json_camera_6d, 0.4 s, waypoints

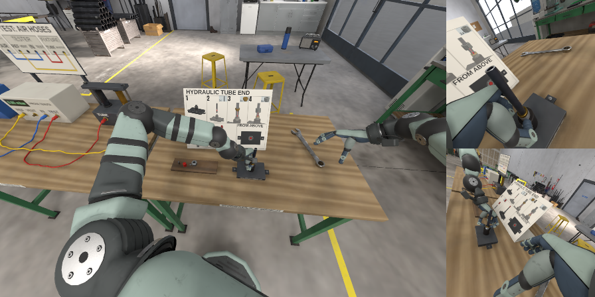R 378 10 533, -36 75 55, -50 -66 56, 81, tips 13 -10 103, 18 89 104, 3 89 105, -11 90 102. L 132 72 669, 36 75 55, -40 66 -63, 17, tips 14 -18 90, 14 -58 91, 5 -37 56, -8 -35 50. Base. Head 25 49. Camera 612, 0 -65 -76
{"right": {"position": [0.378, 0.010, 0.533], "rotation": [-0.787, 0.073, -0.613, -0.499, -0.659, 0.562], "gripper": 0.081, "thumb": [0.013, -0.010, 0.103], "index": [0.018, 0.089, 0.104], "middle": [0.003, 0.089, 0.105], "ring": [-0.011, 0.090, 0.102]}, "left": {"position": [0.132, 0.072, 0.669], "rotation": [0.839, -0.010, -0.545, -0.404, 0.659, -0.635], "gripper": 0.017, "thumb": [0.014, -0.018, 0.090], "index": [0.014, -0.058, 0.091], "middle": [0.005, -0.037, 0.056], "ring": [-0.008, -0.035, 0.050]}, "base": [0.000, 0.000, 0.000], "head": [0.442, 0.859]}

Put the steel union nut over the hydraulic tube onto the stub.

{"right": {"position": [0.378, 0.010, 0.533], "rotation": [-0.787, 0.073, -0.612, -0.499, -0.659, 0.563], "gripper": 0.081, "thumb": [0.013, -0.010, 0.103], "index": [0.018, 0.089, 0.104], "middle": [0.003, 0.089, 0.105], "ring": [-0.011, 0.090, 0.102]}, "left": {"position": [0.114, 0.062, 0.670], "rotation": [0.837, -0.008, -0.547, -0.409, 0.656, -0.635], "gripper": 0.017, "thumb": [0.014, -0.017, 0.091], "index": [0.013, -0.061, 0.091], "middle": [0.005, -0.037, 0.062], "ring": [-0.008, -0.034, 0.055]}, "base": [0.000, 0.000, 0.000], "head": [0.442, 0.859]}
